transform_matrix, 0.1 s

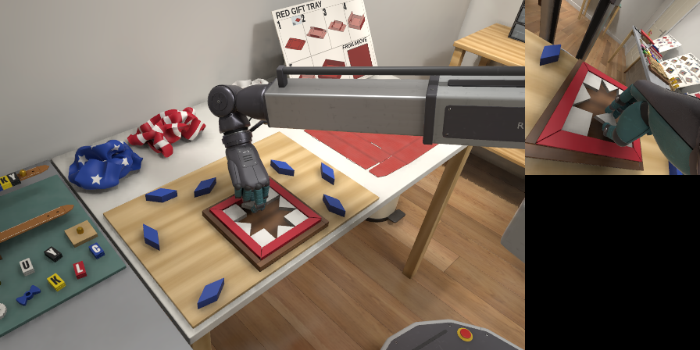R 504 455 843, -2 -1 -100, -100 7 2, 16, tips 15 32 122, 24 63 123, 6 63 123, -8 29 65, -17 31 57. Base. Camera -87 800 1492, 66 -40 -64, -49 -87 4
matrix: -0.068 -0.997 -0.025 0.504 -0.998 0.068 -0.007 0.455 0.008 0.024 -1.000 0.843; gripper: 0.016; thumb: 0.015 0.032 0.122; index: 0.024 0.063 0.123; middle: 0.006 0.063 0.123; ring: -0.008 0.029 0.065; little: -0.017 0.031 0.057
base: 0.000 0.000 0.000

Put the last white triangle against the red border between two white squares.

matrix: 0.033 -0.999 -0.023 0.504 -0.999 -0.033 -0.010 0.454 0.009 0.024 -1.000 0.836; gripper: 0.001; thumb: 0.015 0.041 0.119; index: 0.023 0.057 0.122; middle: 0.006 0.059 0.121; ring: -0.008 0.029 0.063; little: -0.016 0.031 0.057
